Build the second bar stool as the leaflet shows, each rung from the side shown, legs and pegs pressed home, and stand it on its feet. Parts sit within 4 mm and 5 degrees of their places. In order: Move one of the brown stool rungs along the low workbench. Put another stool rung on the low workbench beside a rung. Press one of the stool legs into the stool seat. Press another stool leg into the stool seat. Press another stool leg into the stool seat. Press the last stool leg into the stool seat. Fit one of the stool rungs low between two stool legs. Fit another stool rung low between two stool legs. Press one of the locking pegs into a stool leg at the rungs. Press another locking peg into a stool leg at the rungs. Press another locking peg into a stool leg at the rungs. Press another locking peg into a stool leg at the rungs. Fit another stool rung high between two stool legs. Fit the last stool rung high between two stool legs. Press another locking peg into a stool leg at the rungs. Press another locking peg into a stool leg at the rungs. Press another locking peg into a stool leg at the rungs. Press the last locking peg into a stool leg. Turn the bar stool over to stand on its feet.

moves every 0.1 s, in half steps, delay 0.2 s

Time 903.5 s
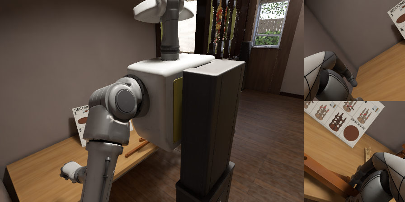C523 R499674519500600500448500585014t516533634i525563635m506564634r489564631e596634469 L395664415457587526574550455013t515470634i517428635m507453580r489457571e456623306

Rt500527490
R501498498t500527490
Rt500527490
Rt500527490
Rt500527490
Rt500527490
Rt500527490 B500496500
Rt500527490 B500489499
Rt500527490 B501480498
Rt500527490 B501472497
Rt500527490 B501464496
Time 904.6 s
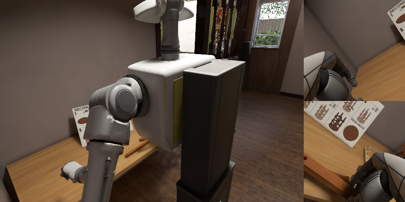C523 R501673520501600501448500585014t516533634i525563635m506564634r489564631e599634472 L396665417457587526574550455013t515470634i517428635m507453580r489457571e458623309

Rt500527490 B501457495
Rt500527490 B501451494
Rt499527490 B501445493
Rt499527490 B501439493
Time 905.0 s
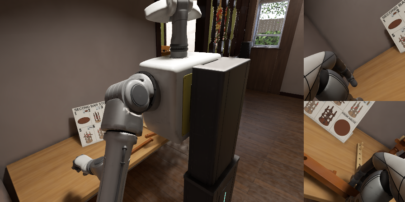C523 R516673535501600501449500586014t516533634i525563635m506564634r489564631e611634484 L409665433458587527573550454013t515470634i517428635m507453580r489457571e468623323

Rt499527490 B502434493
Rt499527490 B502430493
Rt499527490 B502428492
Rt499527490 B501426491
